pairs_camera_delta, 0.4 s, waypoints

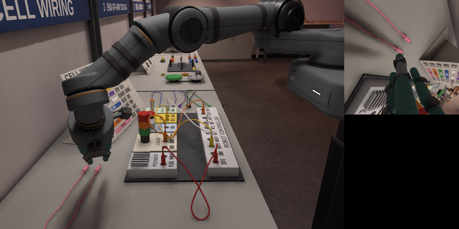R -213 115 763, -16 53 83, -96 -28 -1, 34. Base. Camera 475, -2 -93 -37

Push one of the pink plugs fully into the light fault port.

position x=-5 y=+32 z=+10 rotation rx=+2.6 ry=-1.2 rz=+2.2 | base forward=+0 left=+0 turn_left=+0.0
